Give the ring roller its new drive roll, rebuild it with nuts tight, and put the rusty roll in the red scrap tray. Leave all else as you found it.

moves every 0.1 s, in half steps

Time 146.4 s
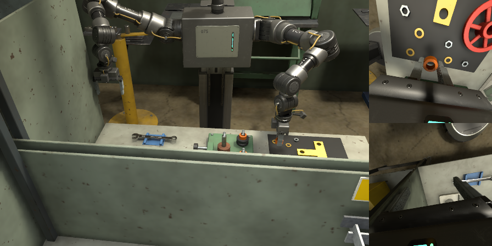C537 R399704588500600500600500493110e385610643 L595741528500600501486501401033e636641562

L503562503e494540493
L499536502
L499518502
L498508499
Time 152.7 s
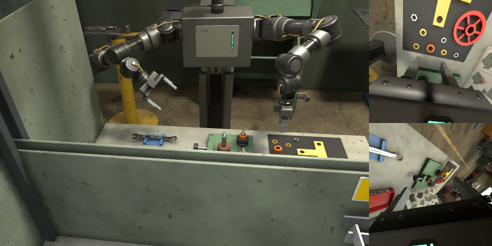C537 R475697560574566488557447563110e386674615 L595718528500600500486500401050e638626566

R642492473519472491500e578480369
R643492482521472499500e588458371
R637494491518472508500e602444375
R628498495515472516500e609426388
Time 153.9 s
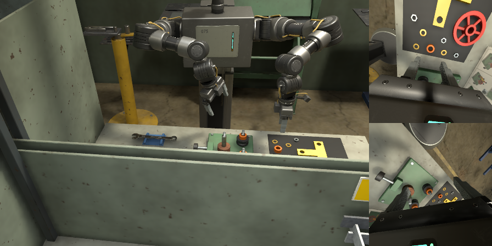C537 R529700549528594520560467573110e453625568 L596718528500600500486500401050e638626566

R495492458481506535500e595422520
R491486458480506533500e584434523
R488484459480506528500e572444525
R488482464483506523500e559454525
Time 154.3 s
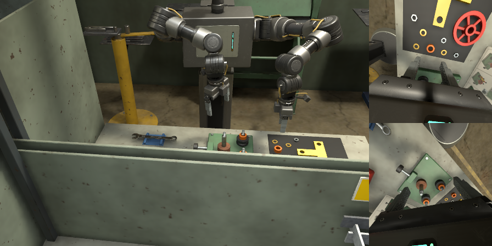C537 R527698541507600506568490573110e471611572 L596718528500600500486500401050e638626566

R489484471485504517500e545466521
R491486481490504511500e530478516
R494492489495502506500
hold
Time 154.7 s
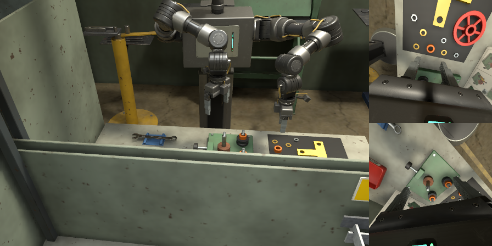C537 R526695537500600500569500572110e478606575 L596718528500600500486500401050e638626566

R498498499
hold
hold
hold
R503500495500496500462
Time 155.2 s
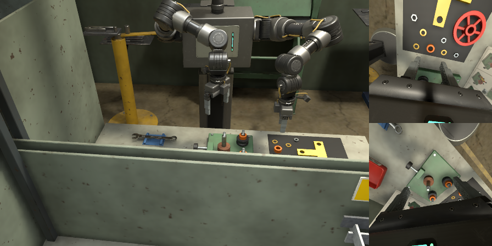C537 R526695537500600500569500572110e478606576 L596718528500600500486500401050e638626566

R506502487500488500500
R512506470500468500500
R519514454500450500500
R528536440498438499500
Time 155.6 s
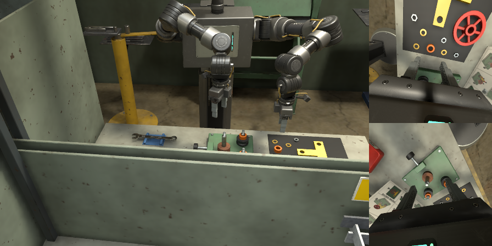C537 R528697530500600501548500587072e484608575 L596718528500600500486500401050e638626566

R534566436498436499500e567572478
R528602449498444499500e551602466
R516624470500458500500e526618463
R501628489499476502500e506614468
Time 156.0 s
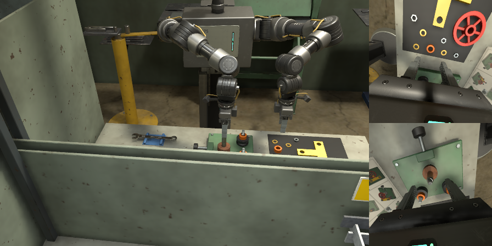C537 R533718521500600501514499599072e494626570 L596718528500600500486500401050e638626566

R496614500497492501500e496594476
R495590506
R497566505
R499538502e496538494
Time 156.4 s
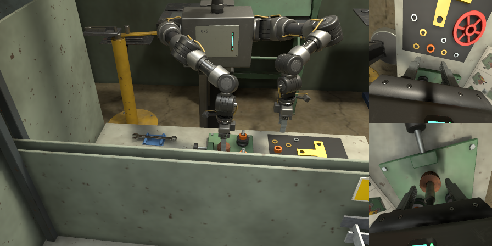C537 R532735522500600500513500599072e494642566 L596718528500600500486500401050e638626566

R502518501
R500508500
R500506500500500500460
R500504500500500500460
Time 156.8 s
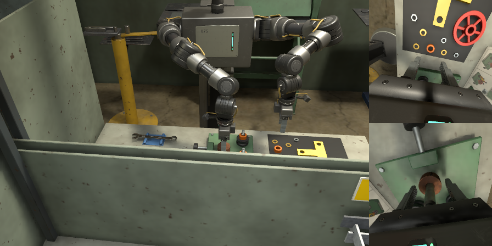C537 R533737522500600500513500599072e494645566 L596718528500600500486500401050e638626566

R500502500500500500460
R500500500500500500460
R499500502500500500460
R499500502500500500490
R499500502500500500490
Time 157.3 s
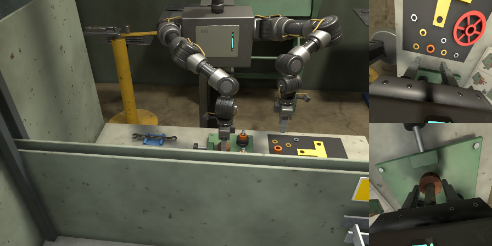C537 R533737521500600500513500599056e494645566 L596718528500600500486500401050e638626566

R499500502500500500490
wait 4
R499484502
R499466502
R502450501
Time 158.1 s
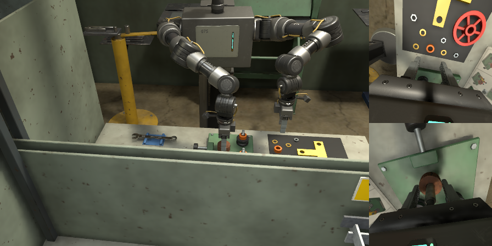C537 R533734521500600500513500599056e493644566 L596718528500600500486500401050e638626566

R502446501
R502442501
R502442501
R501444503
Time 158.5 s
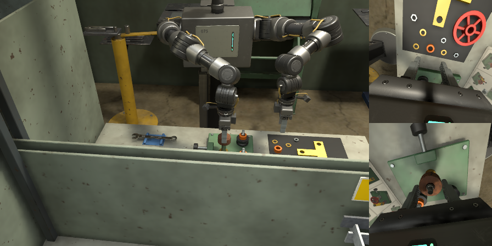C537 R533723521500600500513500599056e493637567 L596718528500600500486500401050e638626566

R501450503
R499448502
R500446500
R500442500
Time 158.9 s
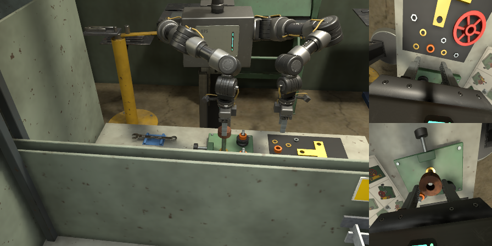C537 R533713521500600500513500599056e493630568 L596718528500600500486500401050e638626566

R497442497500496500500
R478444485500490500500
R452448471500482500500
R419464456500478500500
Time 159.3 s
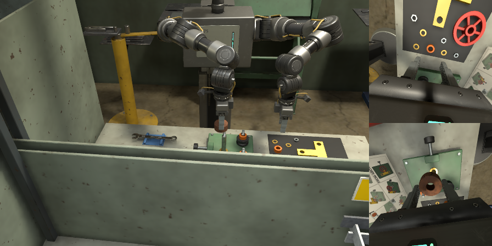C537 R527702517500600500504500600056e492624570 L596718528500600500486500401050e638626566

R396486448500476500500e456488495
R387512445500476500500e448504489
R390534451500474500500e453526483
R408564460497474501500e454554476
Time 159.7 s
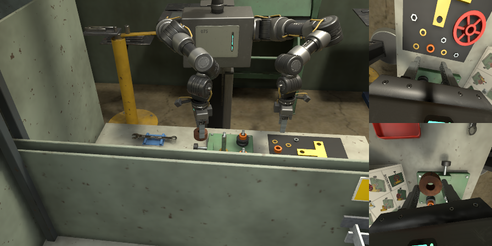C537 R504707507500600501486499599056e483625568 L595718528500600500486500401050e638626566

R429592472497474501500e461574475
R453612483500474500500e477588478
R471618491500476500500
R486610496499478502500
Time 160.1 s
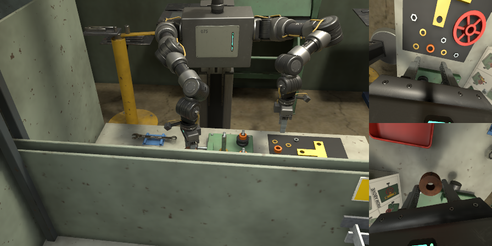C537 R495730503500600500468500595056e478642563 L596718528500600500486500401050e638626566

R495594497499482502500
R503572499500488500500
R504552500
R504530500
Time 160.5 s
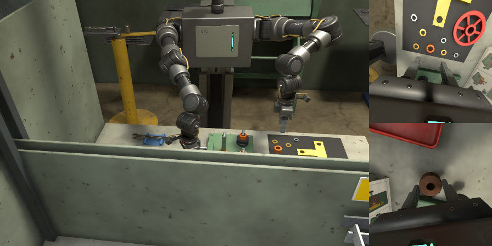C537 R495744502500600501461500592056e480654563 L596718528500600500486500401050e638626566

R502516501
R501506498
hold
R502500501
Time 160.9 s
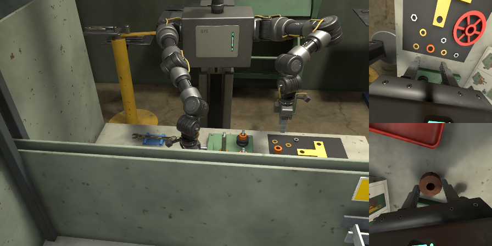C537 R495746502500600500462500592056e482657563 L596718528500600500486500401050e638626566

hold
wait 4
R500494500
hold
R499494502
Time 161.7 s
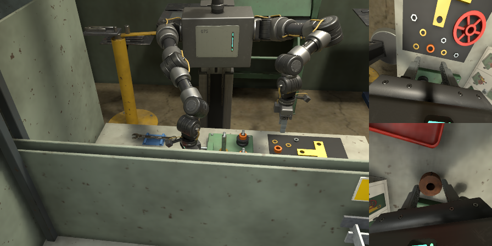C537 R495746502500600500462500592056e482657563 L596718528500600500486500401050e638626566

hold
hold
hold
R502500501500500500516
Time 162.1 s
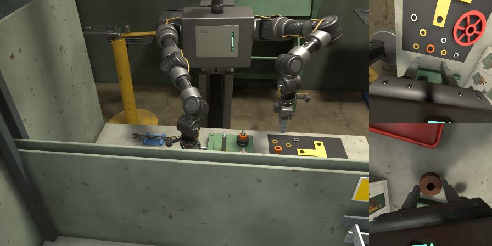C537 R495746502500600500462500592056e481657563 L596718528500600500486500401050e638626566

hold
hold
R499498502
R499498502
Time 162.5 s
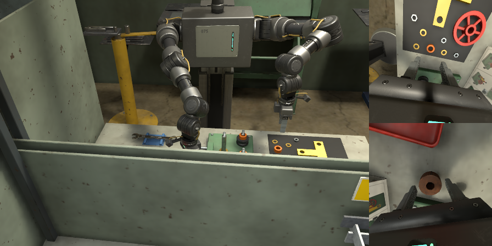C537 R495746502500600500462500592072e482657563 L596718528500600500486500401050e638626566

R498494499
R498482499
R497468501
R481460507
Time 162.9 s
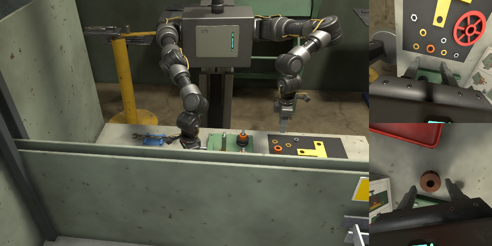C537 R495742502500600500462500592072e481654563 L596718528500600500486500401050e638626566

R449458514e430456494
R419466522
R394480528
R382494531
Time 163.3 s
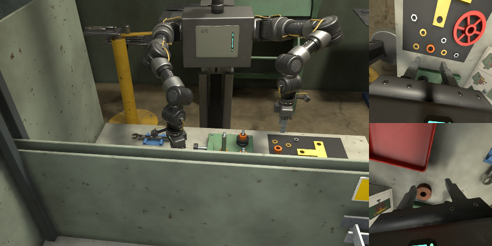C537 R478736507500600500462500592072e462646563 L596718528500600500486500401050e638626566

R375498532
R377498533
R378496536e387492534
R379498537500500500500
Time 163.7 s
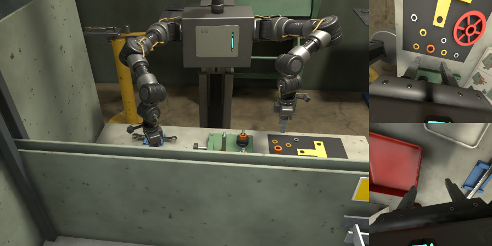C537 R452736514500600500462500592072e438642568 L596718528500600500486500401050e638626566

R375498537
R376500535
R376502529e427510539
R384506526
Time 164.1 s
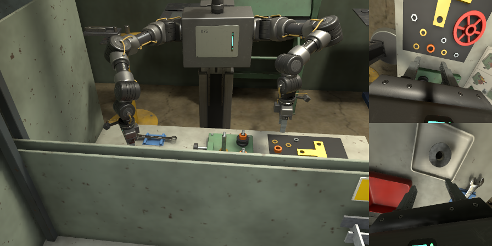C537 R427736520500600500462500592072e420643576 L596718528500600500486500401050e638626566

R404508522
R428508517
R453512511
R473512505
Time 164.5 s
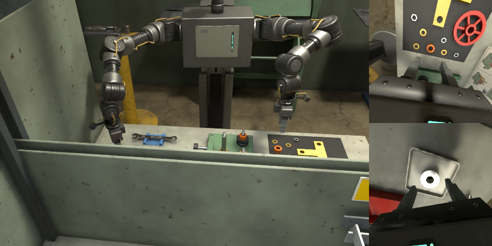C537 R413738523500600500462500592072e413645581 L595718528500600500486500401050e638626566

hold
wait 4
R500500500
hold
R500502500
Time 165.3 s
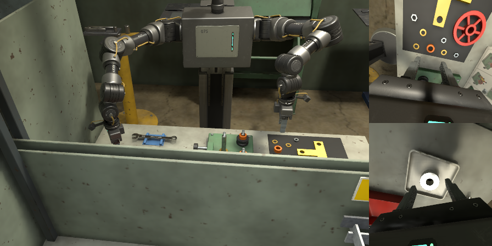C537 R413739523500600500462500592072e412645581 L596718528500600500486500401050e638626566

hold
hold
hold
R502518496
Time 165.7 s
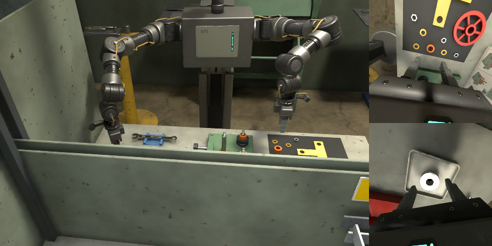C537 R413739523500600500462500592072e413646581 L596718528500600500486500401050e638626566

R503534495e506532492
R503536497e507534494
R500526500
R500514500
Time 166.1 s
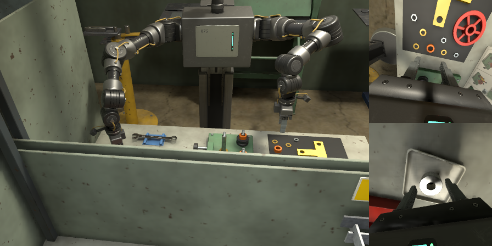C537 R413746523500600500462500592072e414651579 L595718528500600500486500401050e638626566

hold
hold
R500498500500500500460
R500500500500500500460
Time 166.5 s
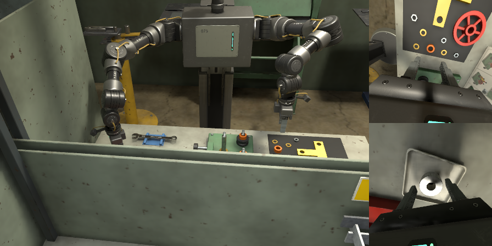C537 R413746522500600500462500592070e414651579 L596718528500600500486500401050e638626566

R500500500500500500460
R500500500500500500460
R500498500500500500490
R500498500500500500490
R500498500500500500490
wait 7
R499496502
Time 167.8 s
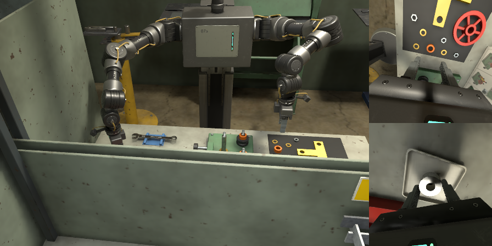C537 R413746522500600500462500592055e414652579 L596718528500600500486500401050e638626566

hold
hold
hold
R500492500
R500484500
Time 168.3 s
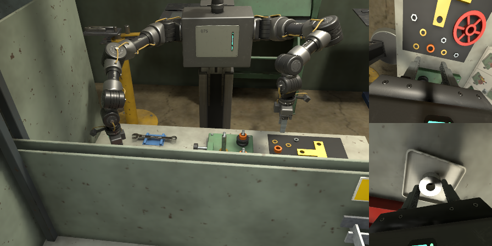C537 R413746523500600500462500592055e414651579 L595718528500600500486500401050e638626566

R501466498500502500500
R503446499500504500500
R508418502500508500500
R514400502500510500500
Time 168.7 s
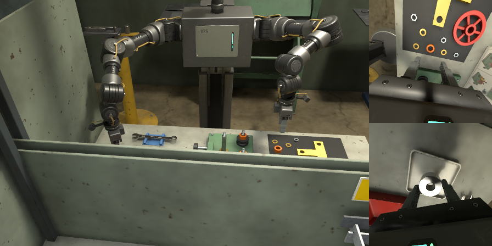C537 R413736522500600500464500593055e413645580 L595718528500600500486500401050e638626566

R537388502500510500500
R561386502500512500500e515422507
R588402501500512500500e529424498
R606422500500512500500e544430490
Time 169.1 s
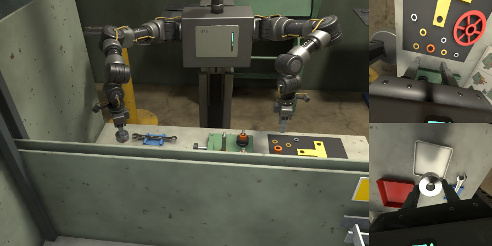C537 R424715522500600500472500596055e415631582 L595718528500600500486500401050e638626566

R623448497500512500500e553454481
R631466493500512500500e565462475
R633482493500514500500e569476470
R633490498500514500500e572486469
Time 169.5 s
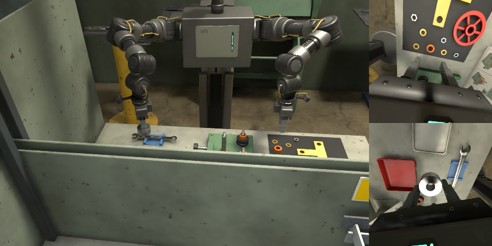C537 R450707521500600500481500598055e428623577 L595718528500600500486500401050e638626566

R632496501500514500500e573494470
R632496501501514498500e581488472
R630498501501514498500e588492472
R629498498500512500500e593500475
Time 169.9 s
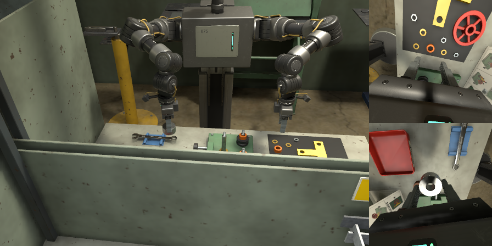C537 R477707521500600500492500600055e444622571 L595718528500600500486500401050e638626566

R629494498500512500500e599506477
R631490497500514500500e606500485
R638492498498514499500e619496491
R638496498498512499500e624502498
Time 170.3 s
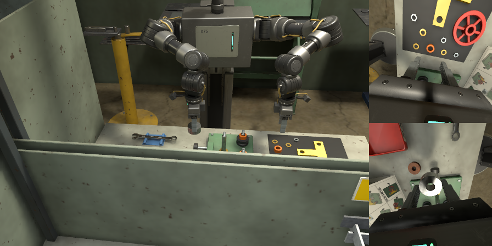C537 R504707520500600500501500600055e466622567 L595718528500600500486500401050e638626566

R635496499500510500500
R628498500500510500500
R616498501498512499500
R596498503498512499500
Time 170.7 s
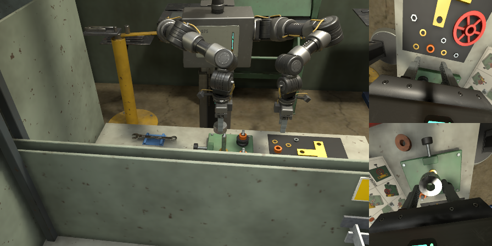C537 R531707520500600500509500600055e493626569 L596718528500600500486500401050e638626566

R570496502
R544496500500504500500e555510519
R520496500
hold
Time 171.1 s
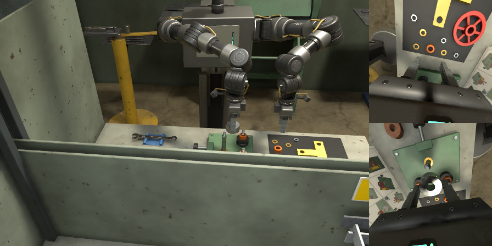C537 R542707520500600500513500599055e506630573 L596718528500600500486500401050e638626566

hold
hold
hold
hold
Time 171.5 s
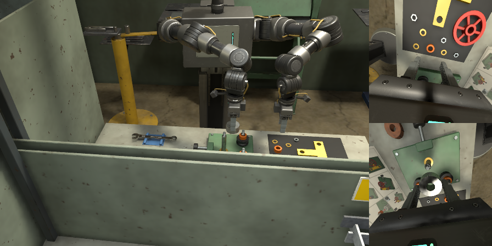C537 R541707520500600500513500599055e506630573 L596718528500600500486500401050e638626566

hold
hold
hold
hold
R483500503
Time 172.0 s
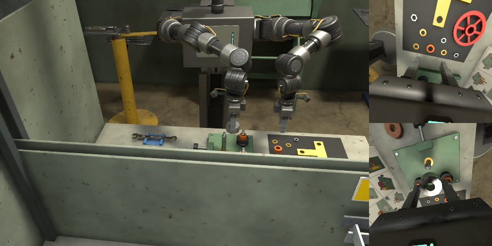C537 R541707520500600500513500599055e506630573 L596718528500600500486500401050e638626566

R466504506
R455504506
R457504507
R473504505
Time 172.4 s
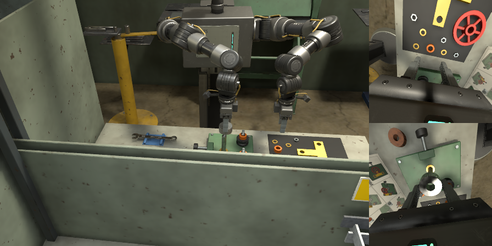C537 R533709521500600500513500599055e495628570 L595718528500600500486500401050e638626566

R491506505
R501516503
R502524501
R500524500
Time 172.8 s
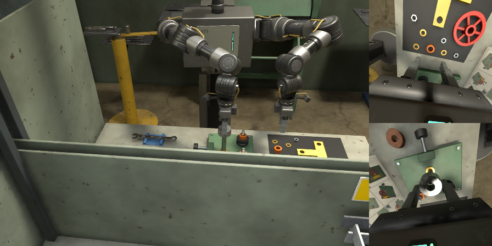C537 R533713521500600500513500599055e493630568 L596718528500600500486500401050e638626566

R500514500
R499508502
R501506503
R501506503
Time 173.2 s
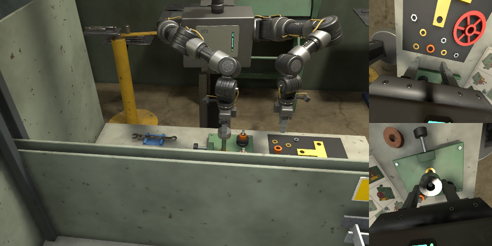C537 R533716521500600500513500599055e493632568 L596718528500600500486500401050e638626566

R500508500
hold
hold
hold
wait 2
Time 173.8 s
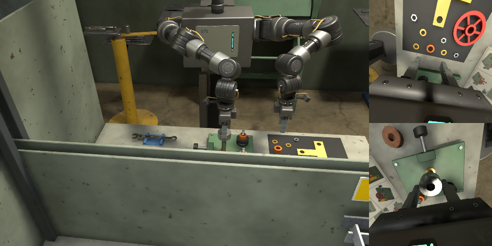C537 R533717521500600500513500599055e493633568 L596718528500600500486500401050e638626566

R499518502
R497542501
R497562501
R496566498
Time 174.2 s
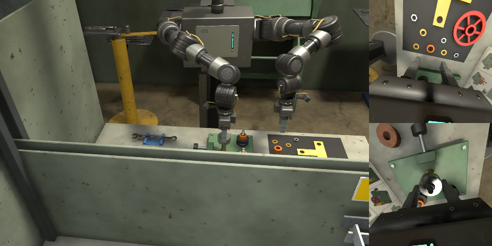C537 R533725521500600500513500599055e493638567 L596718528500600500486500401050e638626566

R497560501
R497550501
R497530501
R497514501
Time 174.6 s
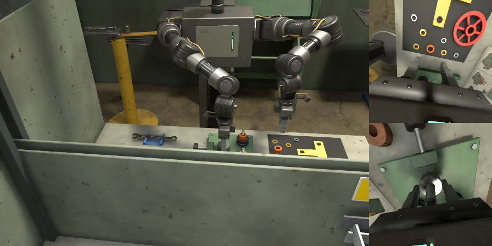C537 R533736521500600500513500599055e493646566 L596718528500600500486500401050e638626566

R497506501
R499504502
hold
hold
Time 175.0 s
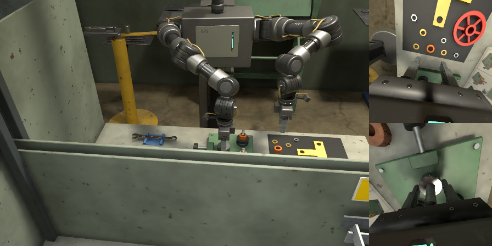C537 R533737521500600500513500599055e494647566 L596718528500600500486500401050e638626566

R498502499500500500517
hold
hold
hold
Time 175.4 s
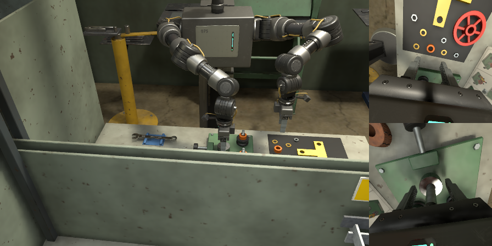C537 R532738521500600500513500599072e494647566 L596718528500600500486500401050e638626566

hold
hold
R501496503
R501492503
R501480503
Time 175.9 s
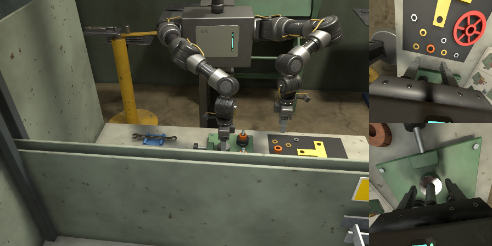C537 R532737521500600500513500599072e493646566 L596718528500600500486500401050e638626566

R499466502
R499442502e496452505
R500414500
R491398500
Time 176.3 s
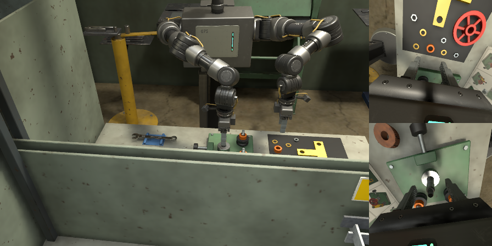C537 R532723521500600500513500599072e492638566 L596718528500600500486500401050e638626566

R471394502
R434418500
R396454496500500500500
R373486494
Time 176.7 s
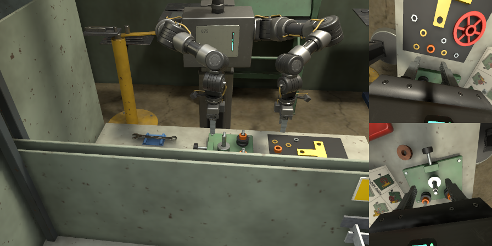C537 R517709521500600499513501599072e480625567 L596718528500600500486500401050e638626566

R363492492
R363492492e395480508
R365490491
R368490490
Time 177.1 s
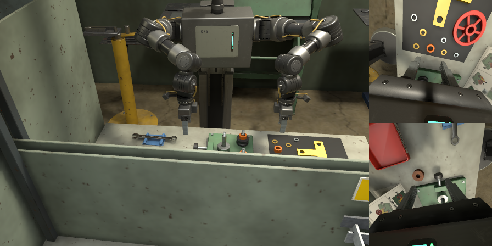C537 R489707519500600500513500599072e457622568 L596718528500600500486500401050e638626566

R366494489
R378512492
R401538496
R434554500
